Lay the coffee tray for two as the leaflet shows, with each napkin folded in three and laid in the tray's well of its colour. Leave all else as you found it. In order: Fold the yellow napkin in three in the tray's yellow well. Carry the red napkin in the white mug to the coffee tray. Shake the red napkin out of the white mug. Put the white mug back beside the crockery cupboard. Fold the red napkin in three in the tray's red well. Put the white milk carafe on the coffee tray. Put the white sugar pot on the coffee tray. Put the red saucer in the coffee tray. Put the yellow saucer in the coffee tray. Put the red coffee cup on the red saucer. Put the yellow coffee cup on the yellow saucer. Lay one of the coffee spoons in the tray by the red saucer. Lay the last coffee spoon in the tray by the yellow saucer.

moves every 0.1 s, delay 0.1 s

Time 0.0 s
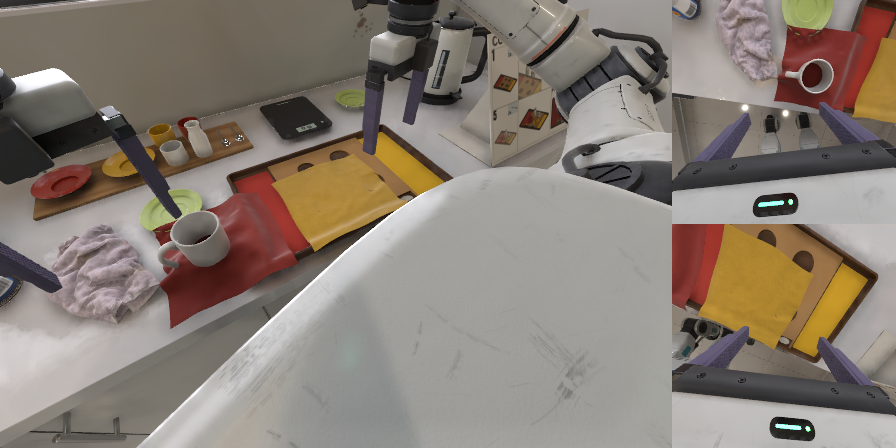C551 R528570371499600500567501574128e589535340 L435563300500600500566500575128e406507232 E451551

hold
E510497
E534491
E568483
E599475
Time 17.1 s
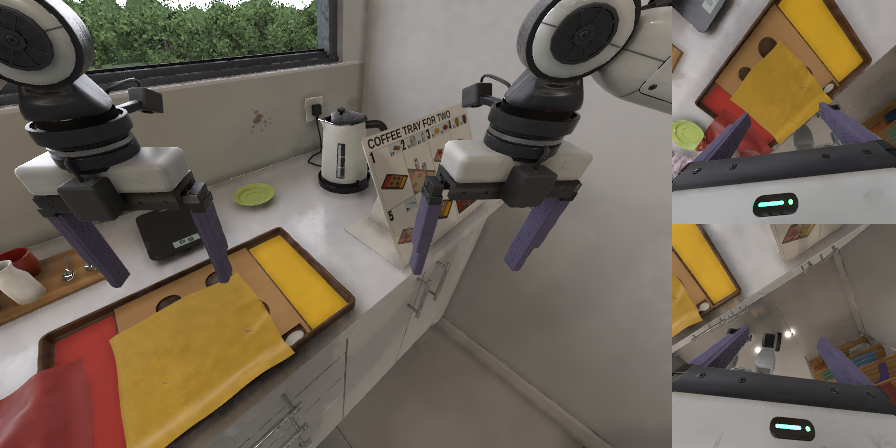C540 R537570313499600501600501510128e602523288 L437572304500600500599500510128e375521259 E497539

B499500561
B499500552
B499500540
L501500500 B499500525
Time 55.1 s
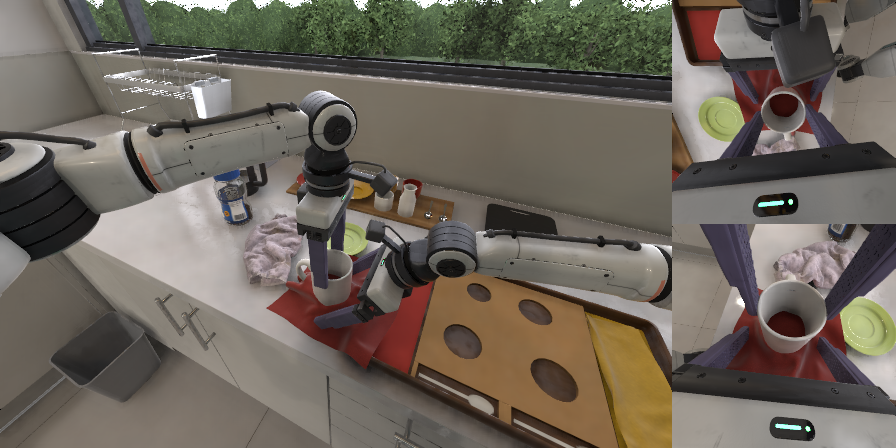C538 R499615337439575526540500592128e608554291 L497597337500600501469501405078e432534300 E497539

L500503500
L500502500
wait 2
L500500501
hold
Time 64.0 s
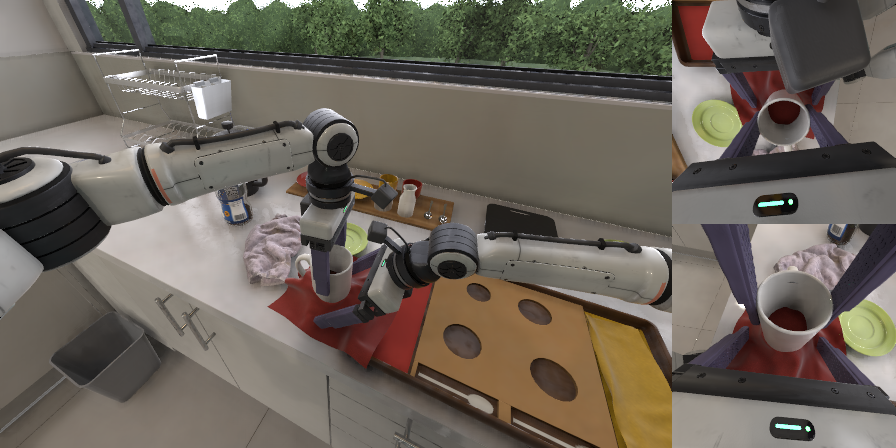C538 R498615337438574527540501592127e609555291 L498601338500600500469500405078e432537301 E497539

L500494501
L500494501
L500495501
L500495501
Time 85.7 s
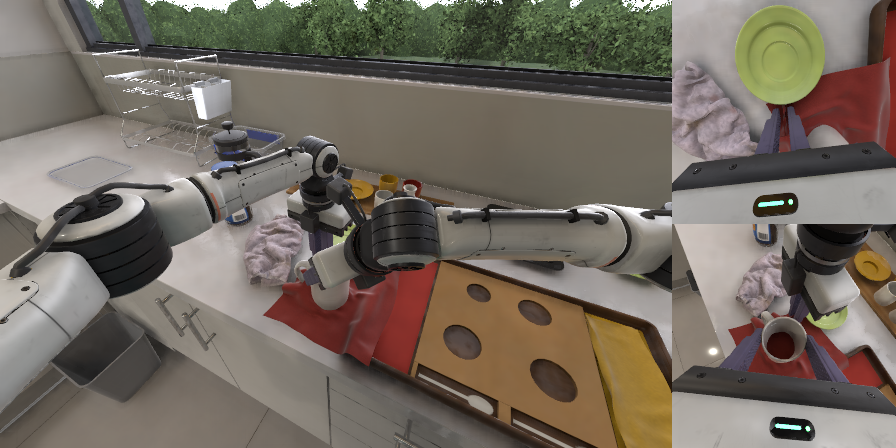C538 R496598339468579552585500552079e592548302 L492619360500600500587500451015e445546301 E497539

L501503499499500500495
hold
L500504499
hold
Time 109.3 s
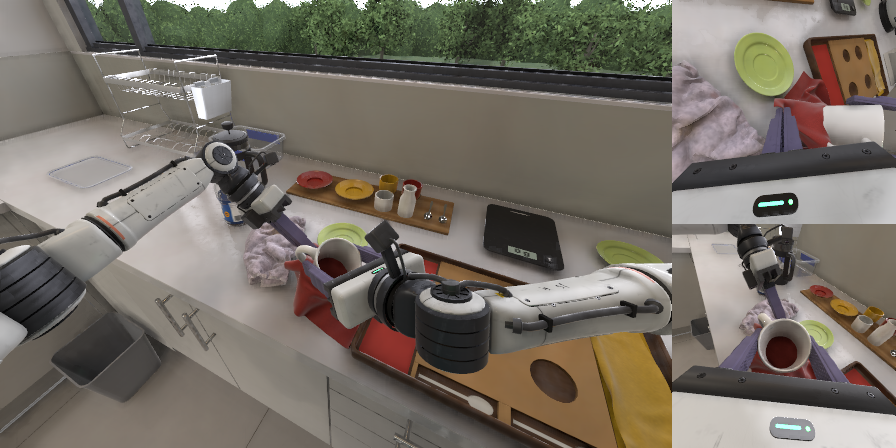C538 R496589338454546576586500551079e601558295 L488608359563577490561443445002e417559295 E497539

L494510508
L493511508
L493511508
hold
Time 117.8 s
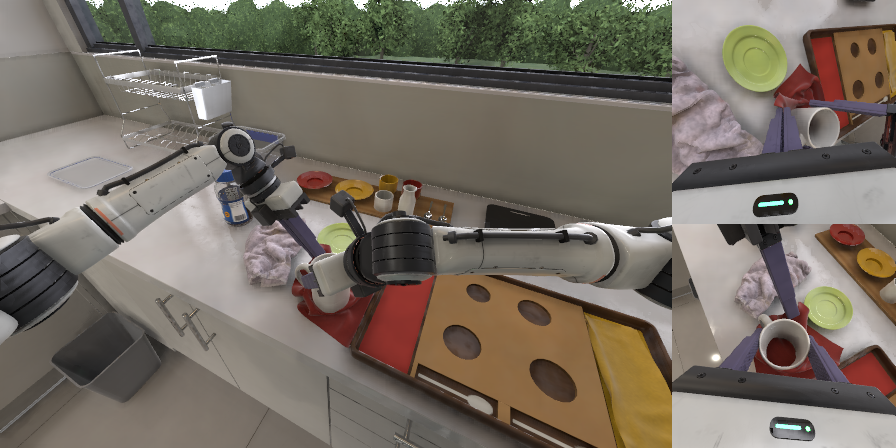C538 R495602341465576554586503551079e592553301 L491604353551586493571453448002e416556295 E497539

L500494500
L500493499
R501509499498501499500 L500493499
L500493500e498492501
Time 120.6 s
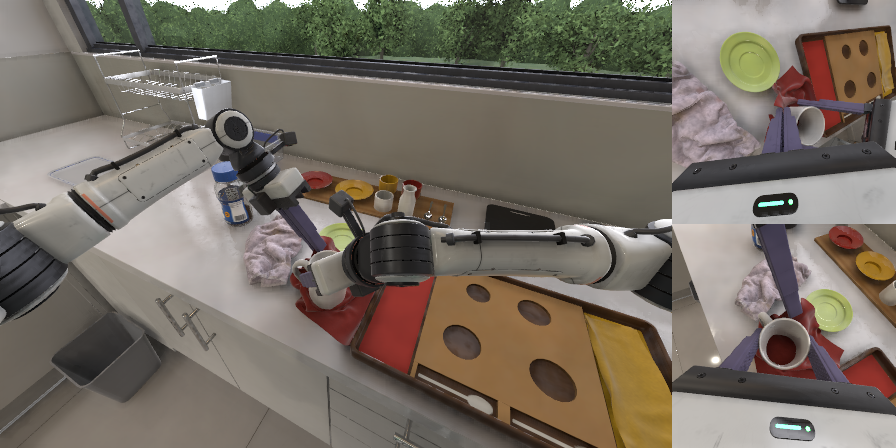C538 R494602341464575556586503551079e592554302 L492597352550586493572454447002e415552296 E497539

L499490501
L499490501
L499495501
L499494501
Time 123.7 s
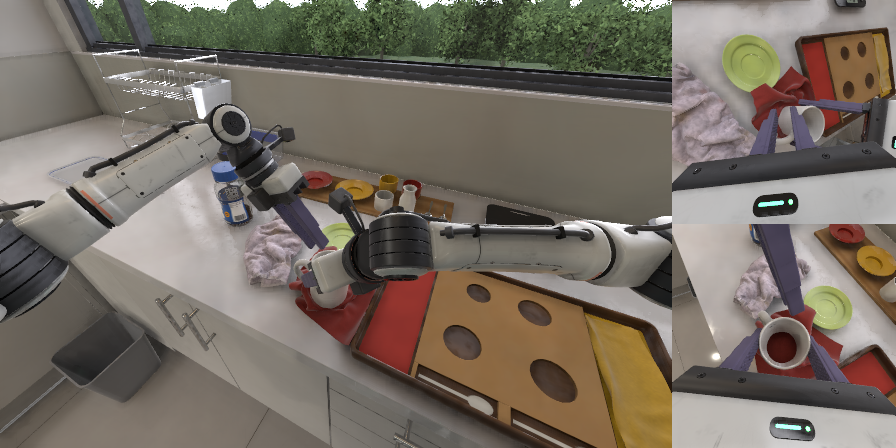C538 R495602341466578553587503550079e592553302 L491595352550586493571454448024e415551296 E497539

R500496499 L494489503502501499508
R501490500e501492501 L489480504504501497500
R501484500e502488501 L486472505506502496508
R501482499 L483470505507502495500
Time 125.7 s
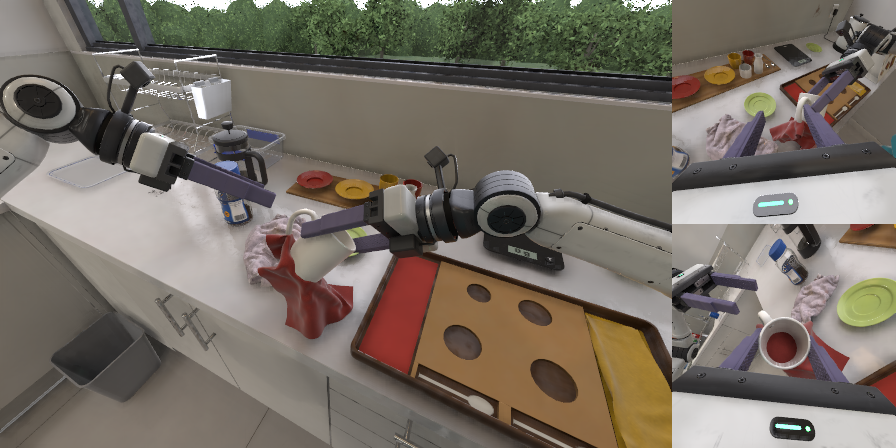C538 R493576337416545530553579531079e616558284 L471561347581554524545470416072e382557272 E497539

R500487499493501515500 L499493489509503494504
R500487499493501515500 L500494488509503493500
R500487499493501515500 L501494487508503493504
R500487499493500515500 L502495486508502494500
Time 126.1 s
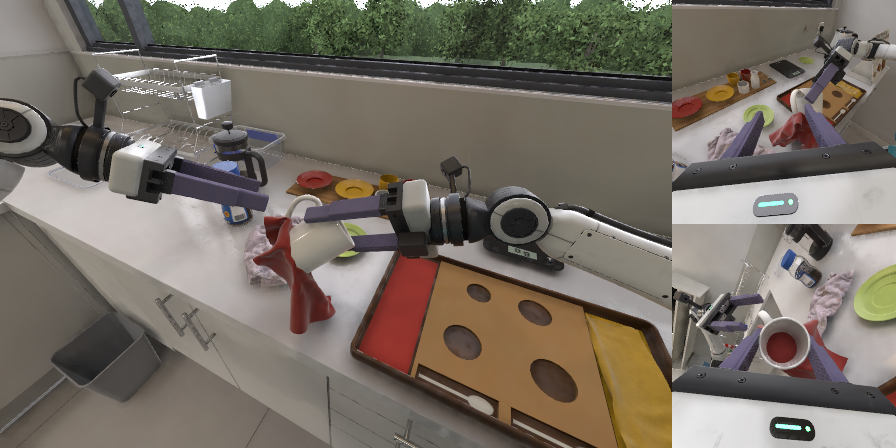C538 R493571337408528527534592521079e618563279 L471558342586543527539478410080e378561264 E497539

R501487499493500516500 L503496486509502494500
R501486499493501516500 L504496485509503493500
R501487499493501515500 L503496485508503493504
R500487498493501515500 L503496485508503494500
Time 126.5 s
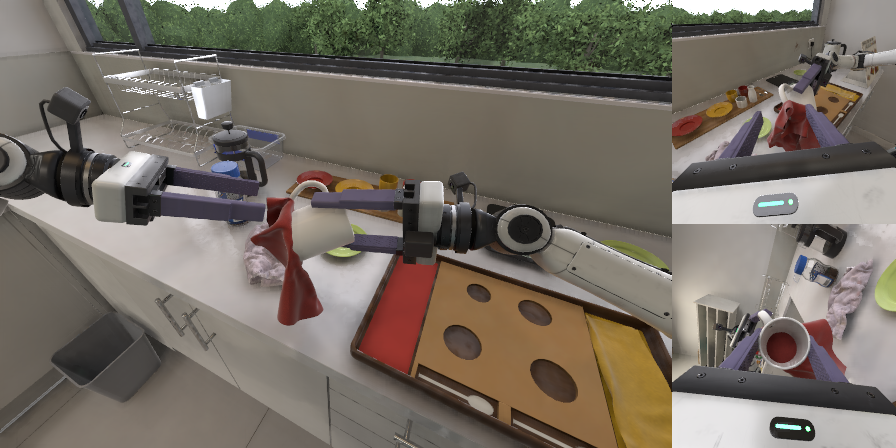C538 R494565337404509526512599510079e618571275 L472556335591531529534487407084e375565256 E497539

R501487498493501516500 L504495485509503494504
R501487498493500515500 L504495486509503494500
R502488500494500514500 L503496487508502494500e497506485
R501491500495501510500 L502498490505502495500
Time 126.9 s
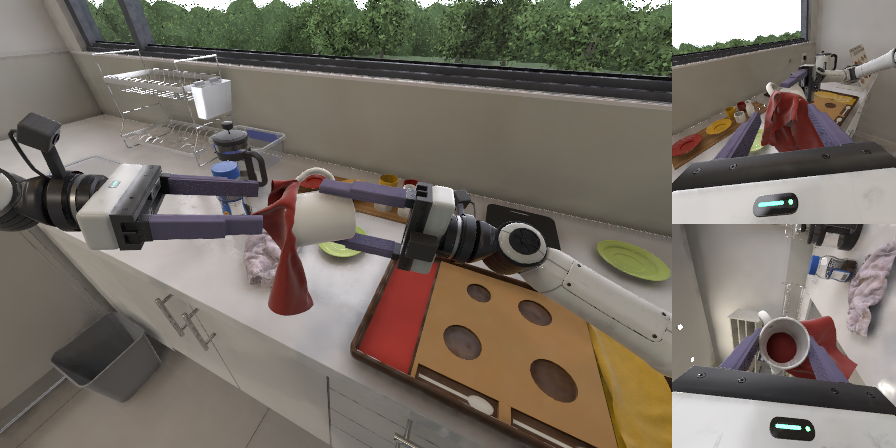C538 R495560336404491527490600499079e614582270 L474554329594519529530497405088e374569249 E497539

R501494500497501506500 L501499493503501497500
R500497500499500504500 L501499496502501499500
hold
hold
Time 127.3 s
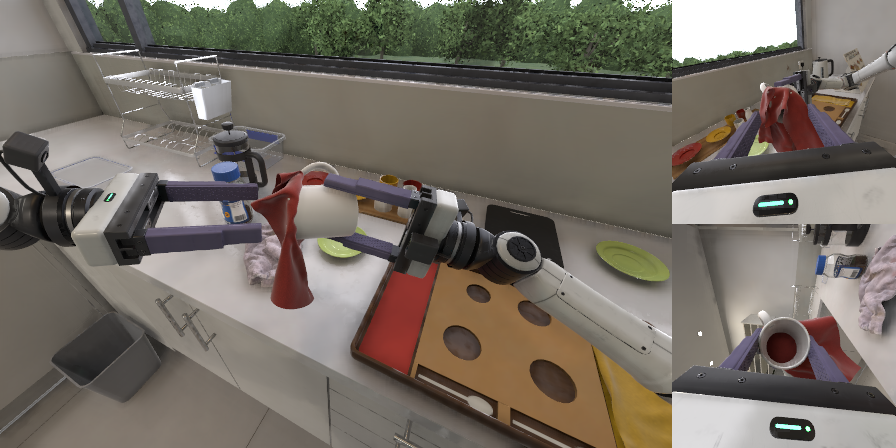C538 R495559336405486528484599497079e612586268 L474554327595516528528500404088e374570248 E497539

R500499499
hold
hold
hold
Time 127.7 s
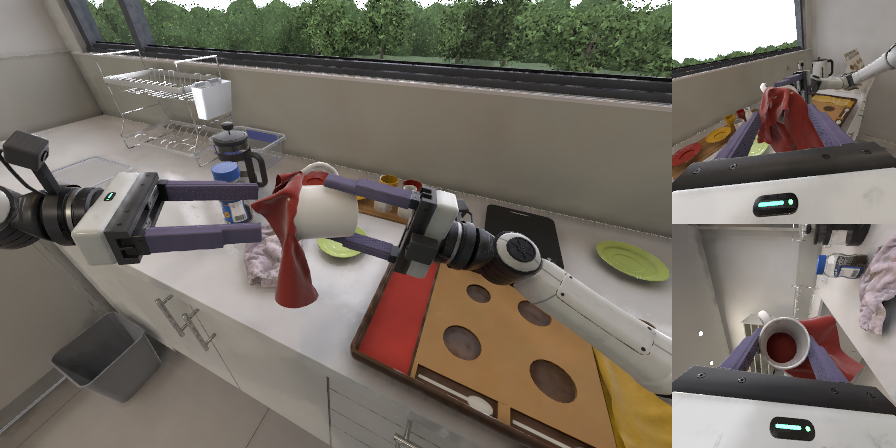C538 R495559336405486528484599497079e613586268 L474554327595516528528500404088e374570248 E497539

hold
hold
hold
hold
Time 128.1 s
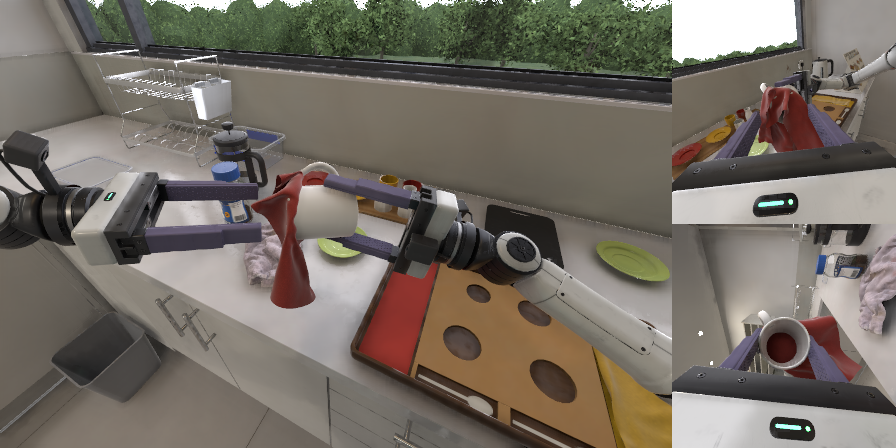C538 R495559336405486528484599497079e613586268 L474554327595516528528500404088e374570248 E497539

hold
hold
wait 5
L500501501500500500492
L499502501500500500476
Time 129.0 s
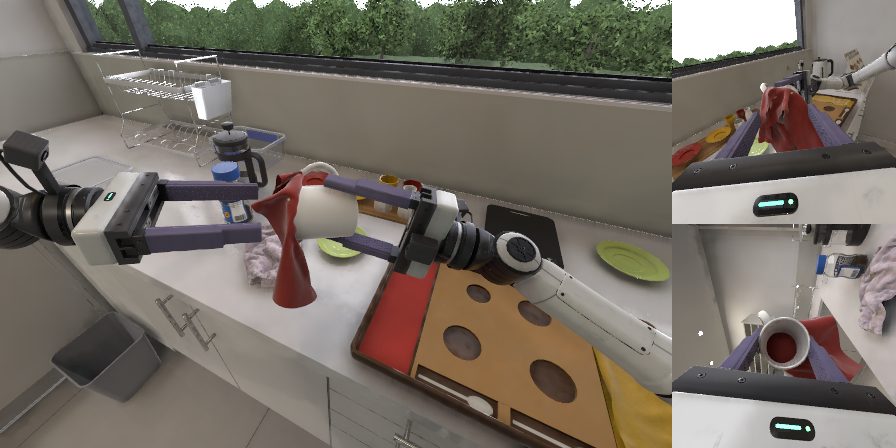C538 R495559336405486528484599497079e613586268 L474554327595516528528500404088e374570248 E497539

L499504502
L498505503500500500460
L498506503
L498506504500500500480
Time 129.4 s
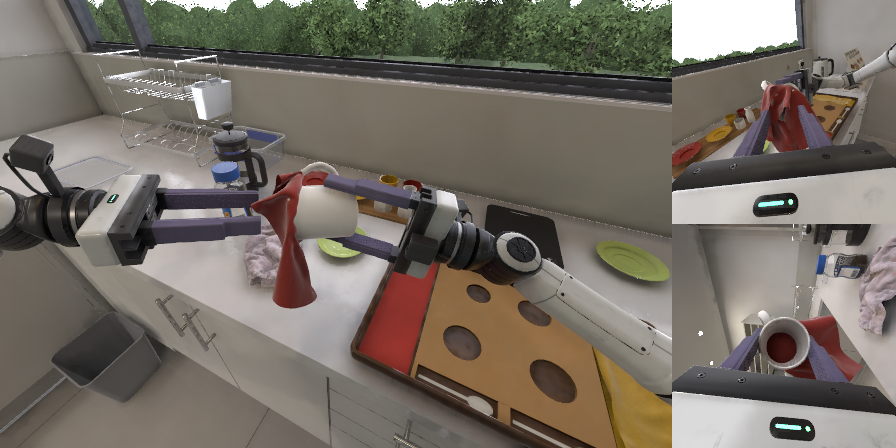C538 R495559336405486528484599497079e613586268 L473556329595516528528500404044e374571248 E497539

L498506504
L498507504500500500485
L498506504
L498505504500500500492
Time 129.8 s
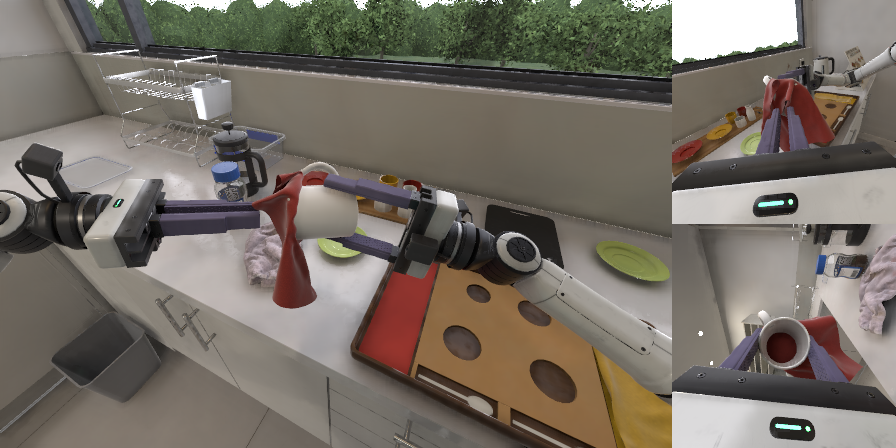C538 R495559336405486528484599497079e613586268 L473559330595515528528500404008e375573248 E497539

L499504503
L499503501
hold
hold
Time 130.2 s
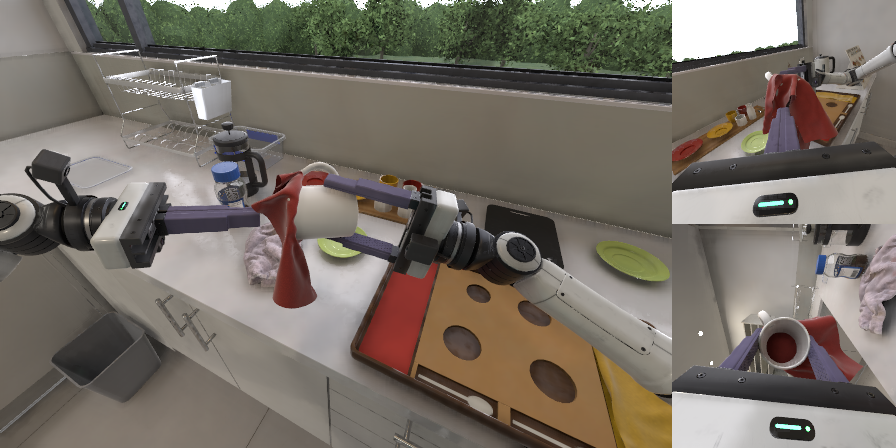C538 R495559336405486528484599497079e613586268 L472561331595515528528500404000e376574248 E497539

L500500500
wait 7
L501500500
L502500500
L504500501
L505500501
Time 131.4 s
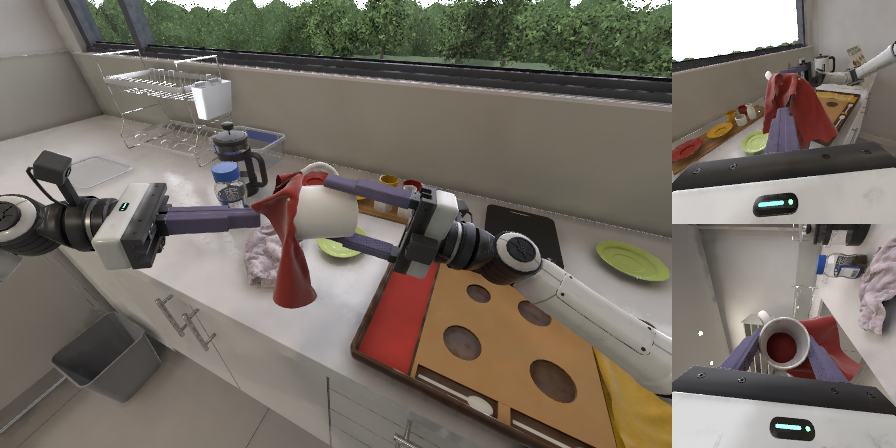C538 R495559336405486528484599497079e613586268 L473561332595516528528500404000e376574249 E497539

L505500502
L506501501
L506501501
L506500501
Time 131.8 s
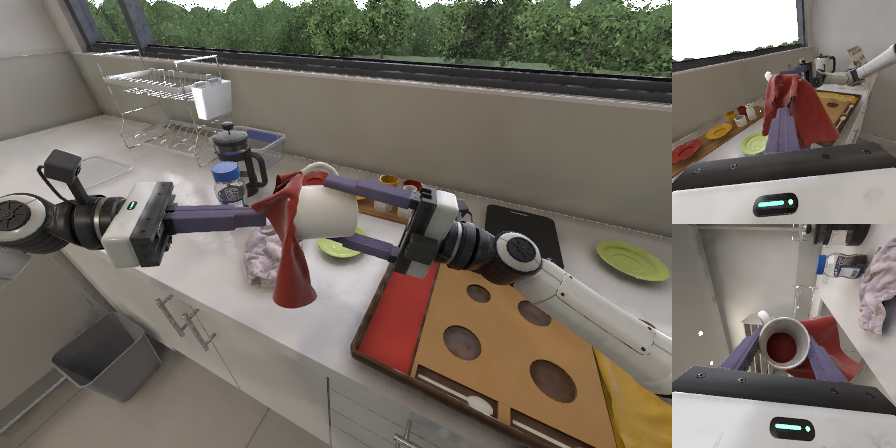C538 R495559336405486528484599497079e613586268 L475561332595516528528499404000e377575251 E497539

L505500502
L505500502
L505500501
L506501501
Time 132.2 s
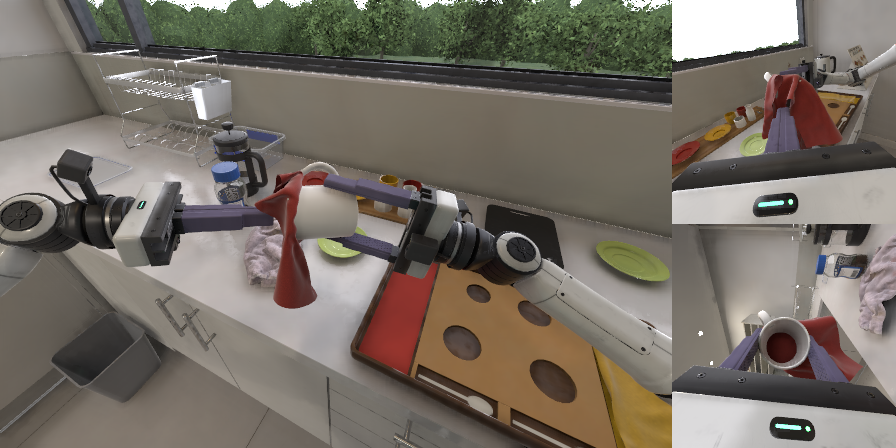C538 R495559336405486528484599497079e613586268 L477561333595515528528500404000e378575252 E497539

L505501501
L503500501500499500500
hold
L501500500
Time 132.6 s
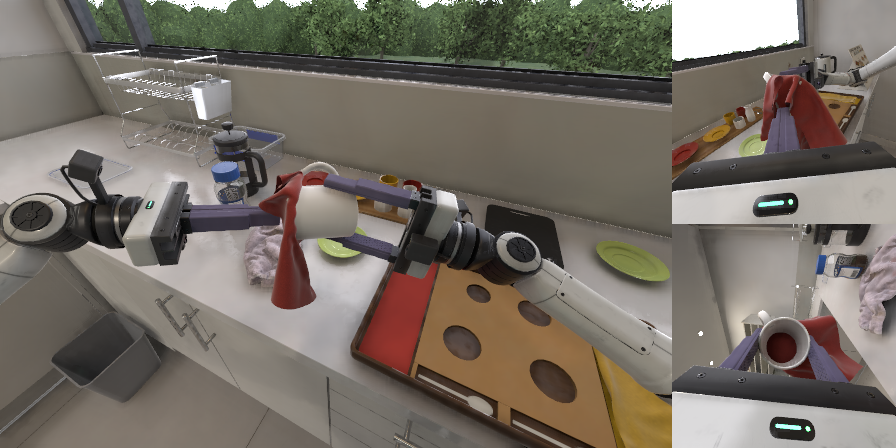C538 R495559336405486528484599497079e613586268 L479561333595515528529500404000e378575253 E497539

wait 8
L501500500
hold
L502500500
hold
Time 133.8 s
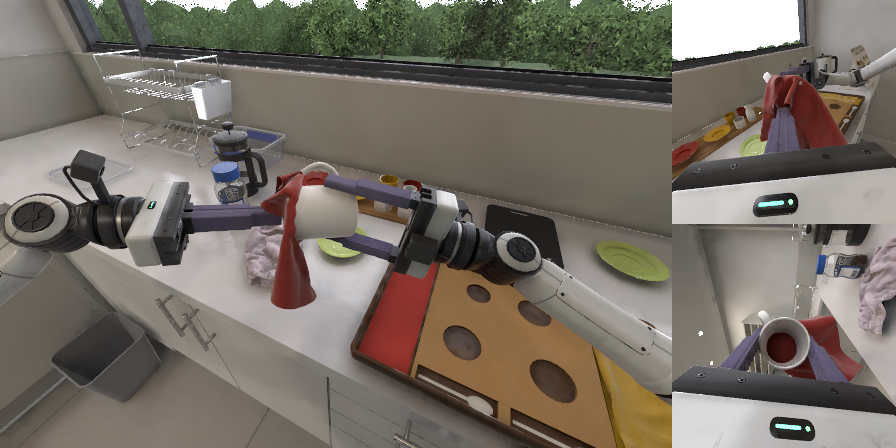C538 R495559336405486528484599497079e613586268 L480561334595516529529500404000e379576253 E497539

L502500500
L502499500500500500514
L502498498500500500509
L503496497500500500516
L502496497
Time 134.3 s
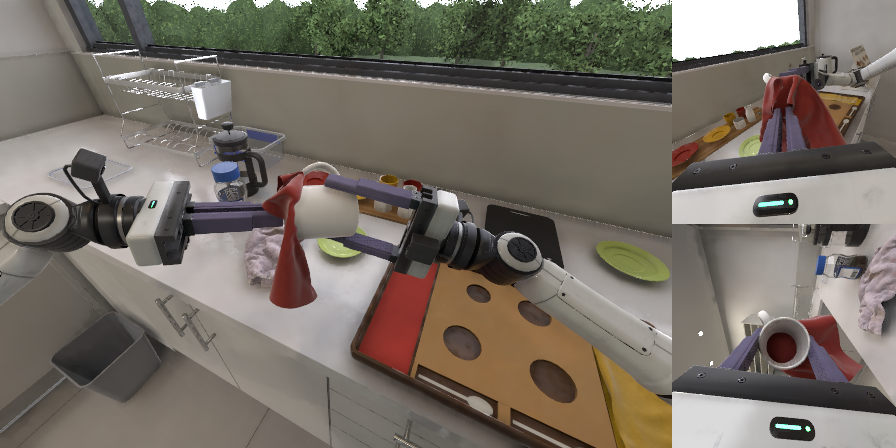C538 R495559336405486528484599497079e613586268 L480560333595516529529500404014e378575253 E497539

L502496497500500500511
L502496497
L503496497500500500525
L503496497
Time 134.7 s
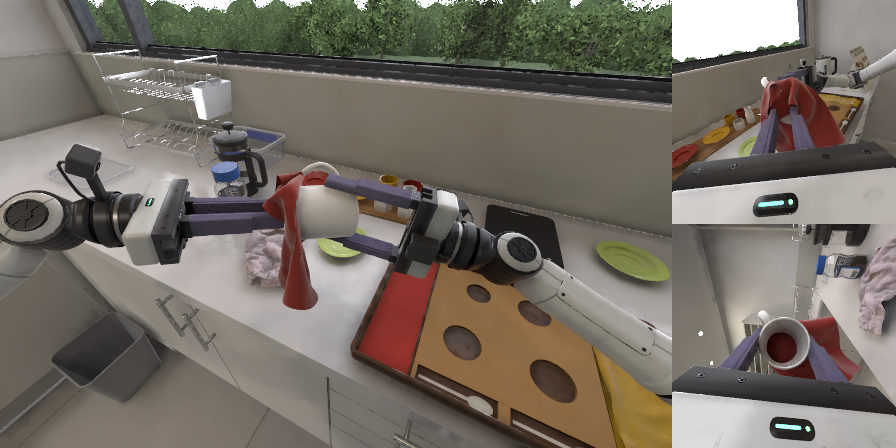C538 R495559336405486528484599497079e613586268 L481559332594516529529500404033e378574253 E497539

L502497497500501500508
L502497497
L503496497500500500508
L503496497
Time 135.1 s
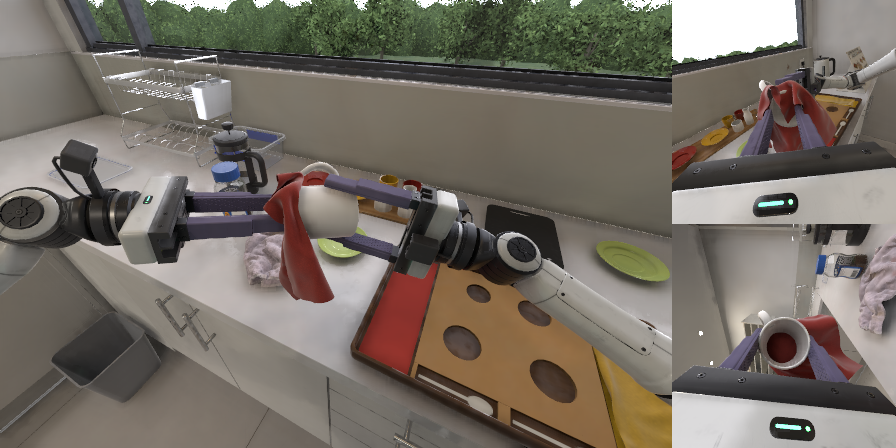C538 R495559336405486527484599497079e613586268 L482557331595516528528500404049e378574253 E497539

L502497497500500500509
hold
hold
L500500500
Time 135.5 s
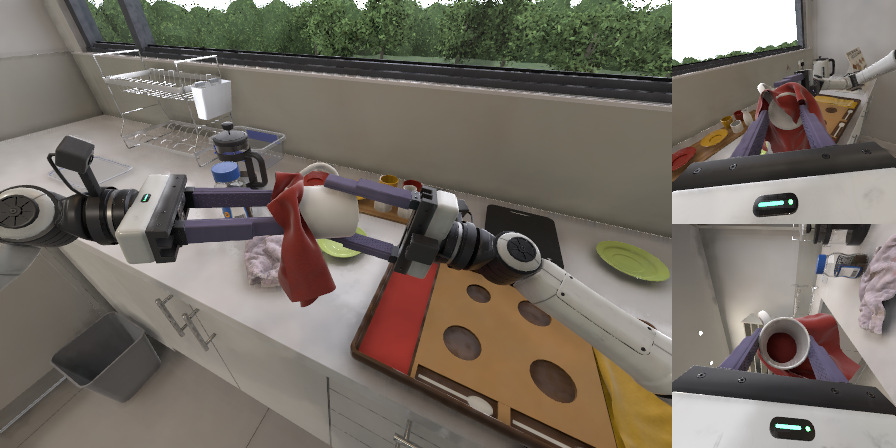C538 R495559336405486527484599497079e612586268 L482556330595516528528500404058e377574253 E497539

hold
L500500500
hold
hold
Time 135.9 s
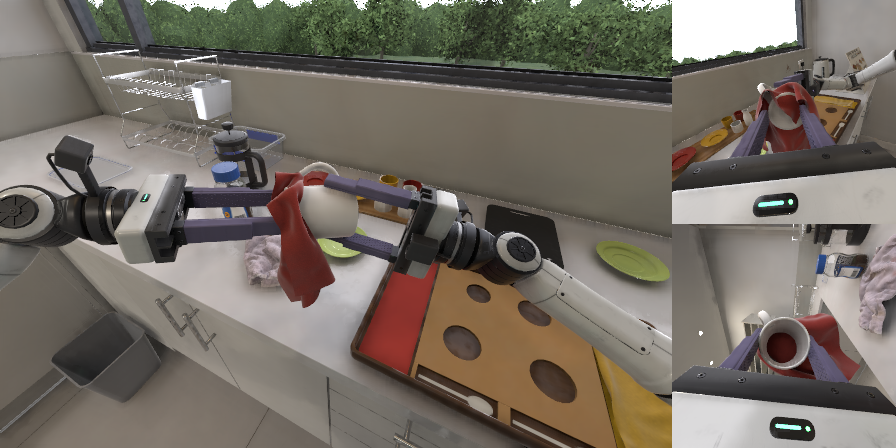C538 R495559336405486527484599497079e612586268 L482556330595516528528500404058e377574253 E497539

hold
hold
hold
hold
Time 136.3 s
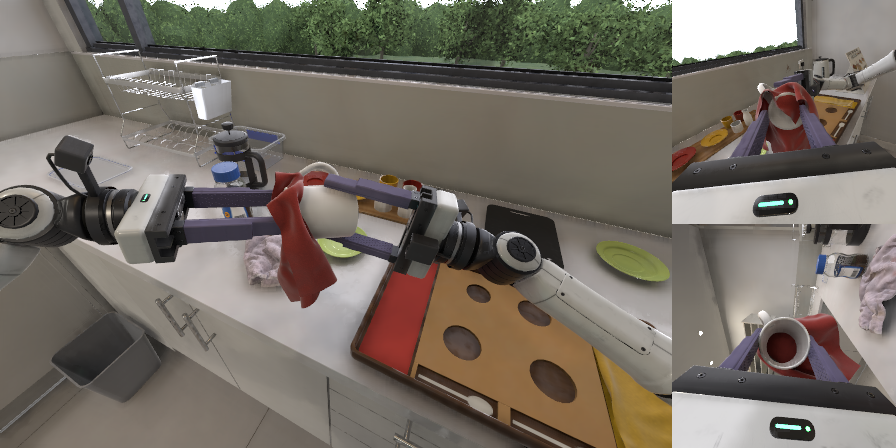C538 R495559336405486527484599497079e612586268 L482556330595516528528500404058e377574253 E497539

hold
hold
hold
hold
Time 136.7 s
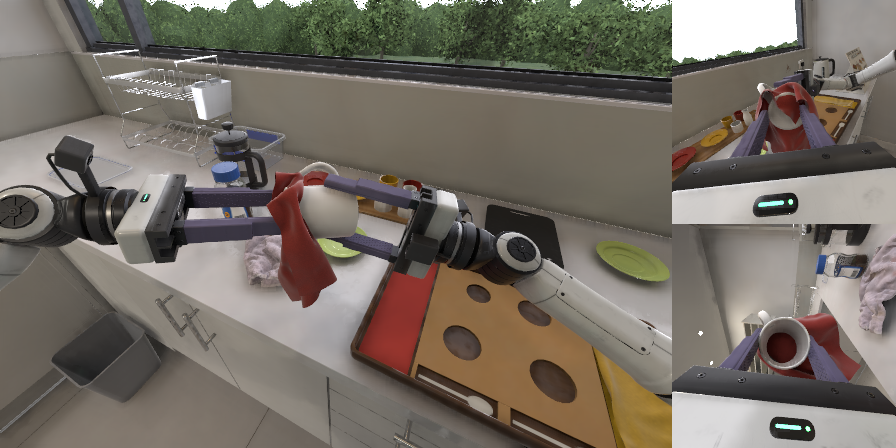C538 R495559336405486527484599497079e612586268 L482556330595516528528500404058e377574253 E497539

hold
hold
hold
hold
hold
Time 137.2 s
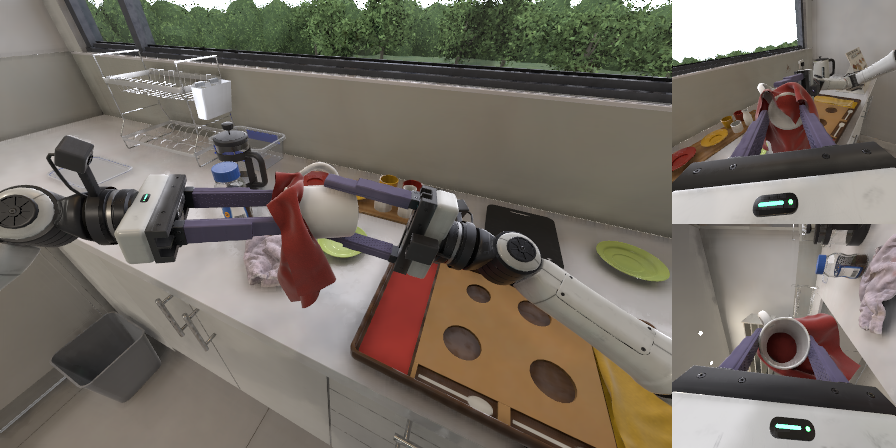C538 R495559336405486527484599497079e612586268 L482556330595516528528500404058e377573253 E497539

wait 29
L500500500500499500508
hold
L500500500500500500500
hold
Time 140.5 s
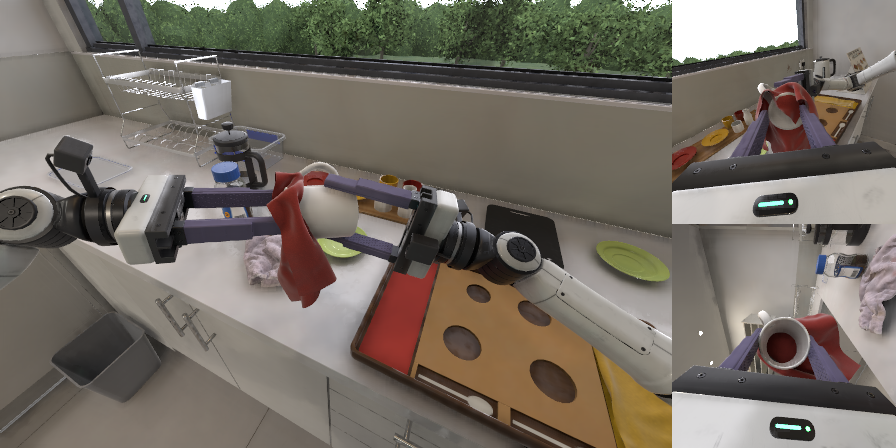C538 R495559336405486527484599497079e612586268 L482556330595516529529499404058e377573253 E497539

hold
hold
hold
hold
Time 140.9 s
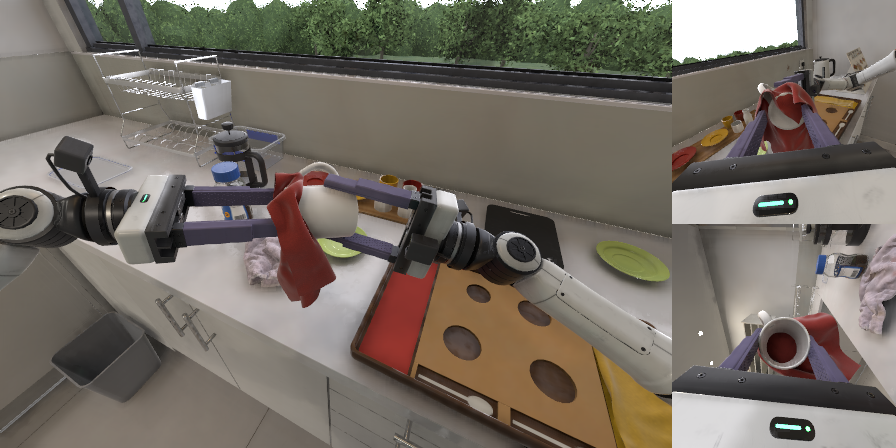C538 R495559336405486528484599497079e613586268 L482556330595516528529499404066e377573253 E497539

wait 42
L500500500500500500508
hold
hold
hold
L500500499500500500508
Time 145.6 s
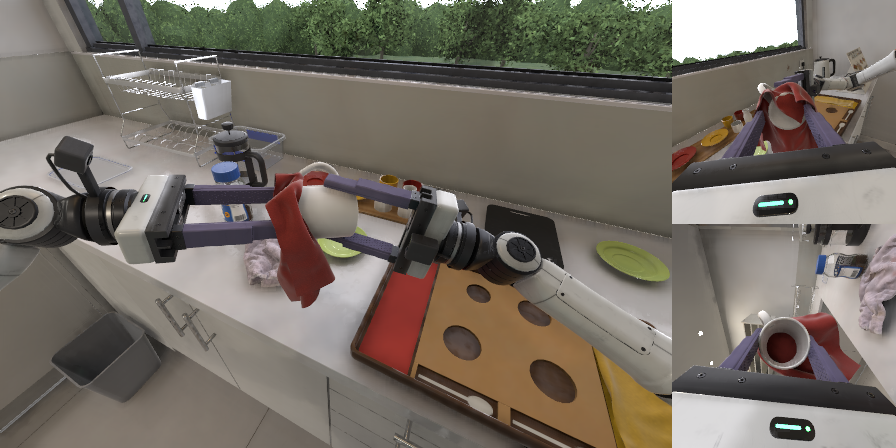C538 R495559336405486528484599497079e613586268 L482556330595516528529499404074e377573253 E497539

L501500499
L501500500
L501500501
L501500501
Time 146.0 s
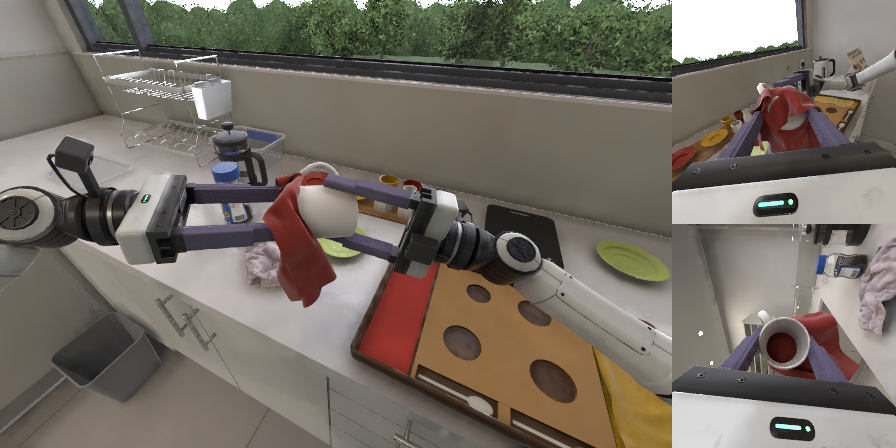C538 R495559336405486528484599497079e613586268 L482557330595516528529499404082e378574253 E497539

hold
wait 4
L501500499
L502500498
L503501498
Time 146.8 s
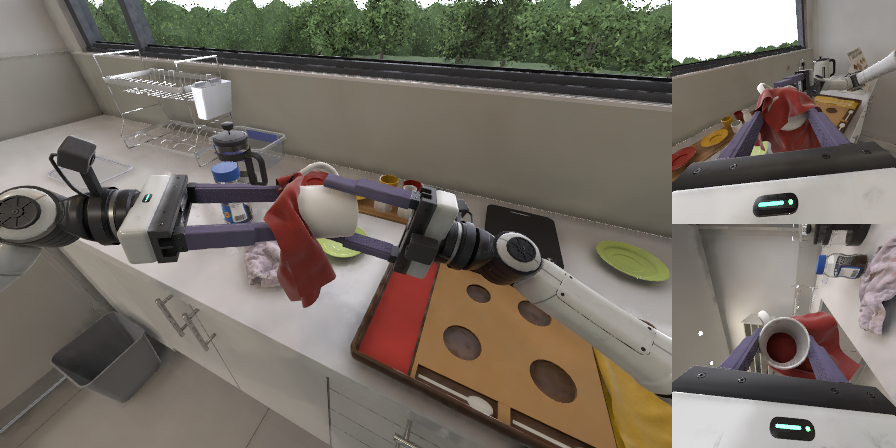C538 R495559336405486528484599497079e613586268 L483556330595516528529499404082e378574253 E497539

L503501498
hold
hold
hold
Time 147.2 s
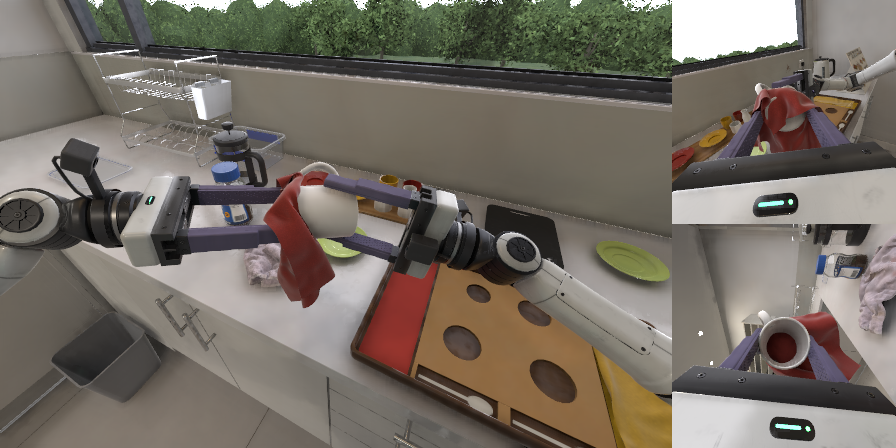C538 R495559336405486528484599497079e613586268 L483557329595516528529499404082e378574253 E497539

hold
hold
L500499499
hold
L500499500
hold
hold
L500500500500500500497
L500500500500500500508
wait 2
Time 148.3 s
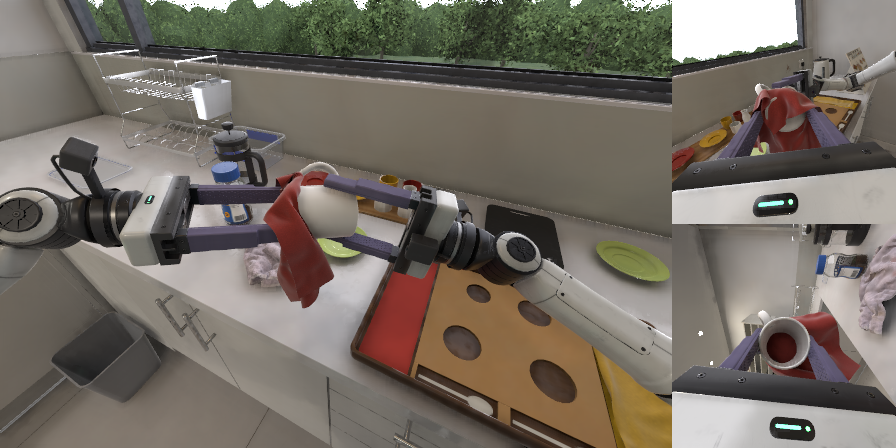C538 R495559336405486528484599497079e613586268 L483557329595516528529499404082e378574253 E497539

hold
L500500499500500500497
hold
hold
L500500500500500500497
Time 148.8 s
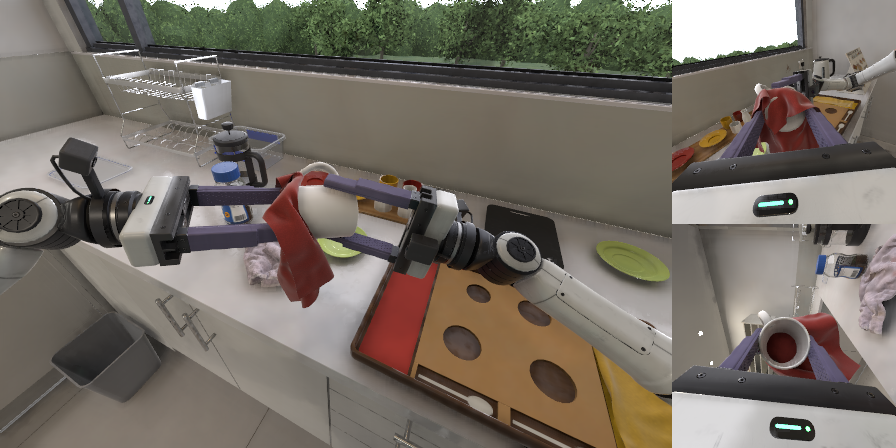C538 R495559336405486528484599497079e613586268 L483557329595516528529499404077e378574253 E497539

hold
L500500500500500500497
hold
L500500501500500500497
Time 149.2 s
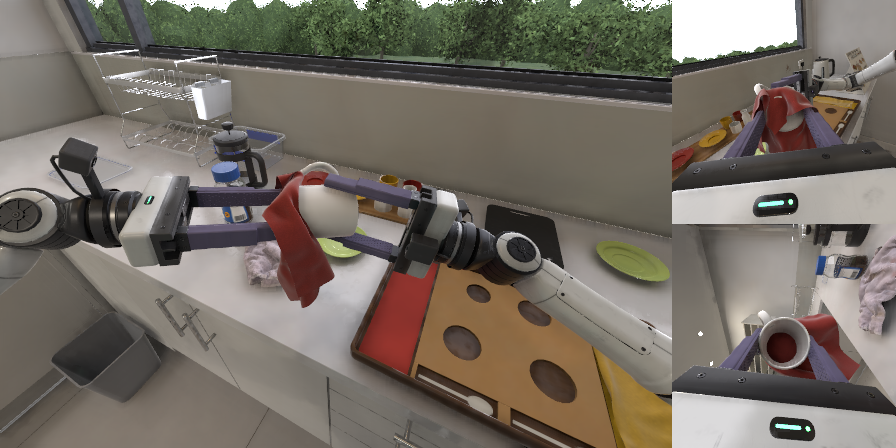C538 R495559336405486528484599497079e613586268 L483557329595516528528499404071e378574253 E497539

hold
L501500501500500500497
hold
L501500500501499500497
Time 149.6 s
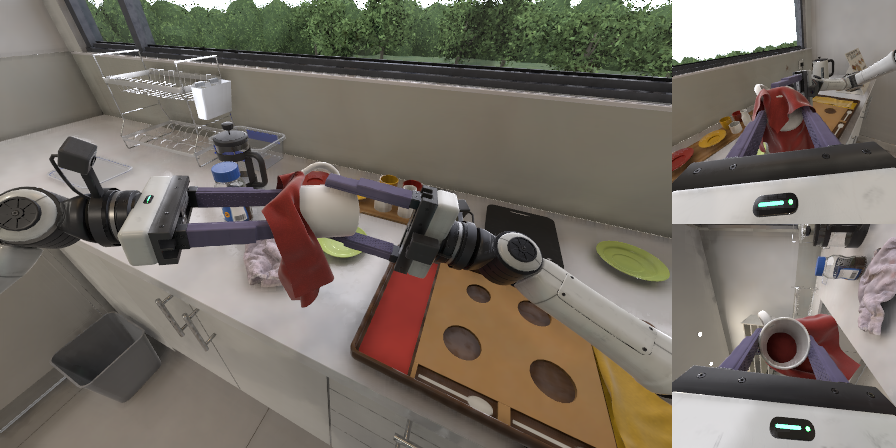C538 R495559337405486528484599497079e613586268 L483556329595516528528499404066e378574253 E497539

hold
L502501500500500500497
L502501501
L502501500500500500497
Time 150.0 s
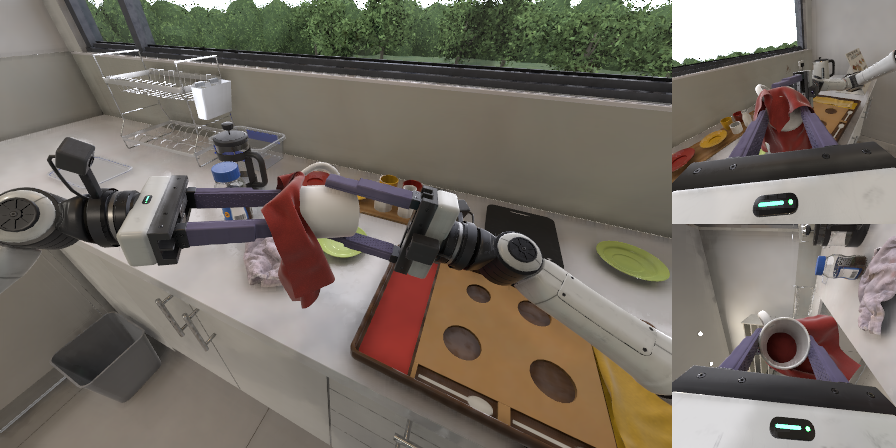C538 R495559337405486528484599497079e613586268 L483556329595515528528500404061e378574253 E497539

L502501500
L502501499500500501497
hold
L503501499500500500497
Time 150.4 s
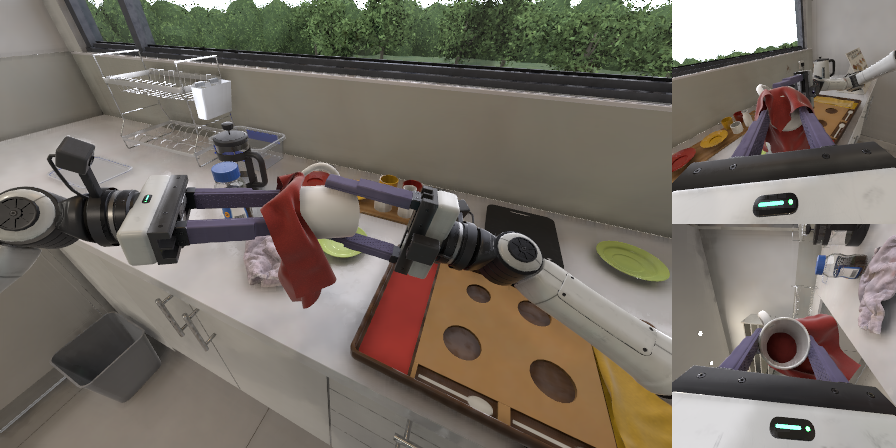C538 R495559336405486528484599497079e613586268 L483556329595516528529500404056e377574253 E497539

hold
L503501499499500500497
hold
L503501498500501500497
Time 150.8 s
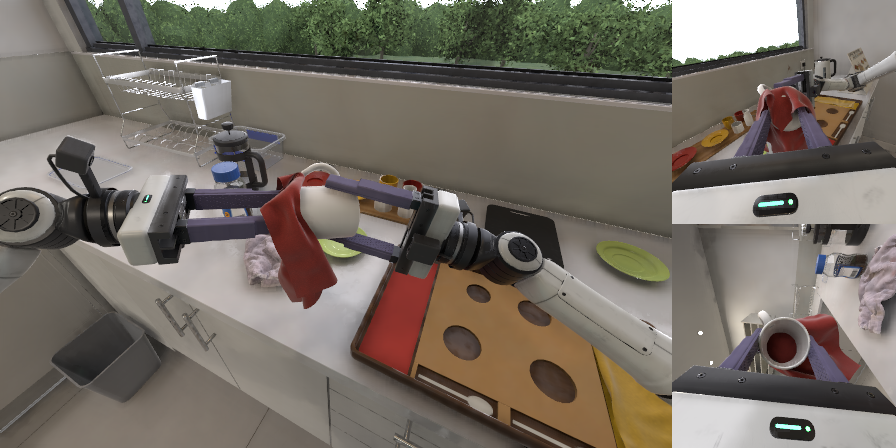C538 R495559336405486527484599497079e613586268 L483556330594515529530500404051e377574253 E497539

hold
L503501497500501500497
hold
L504501497499501500497
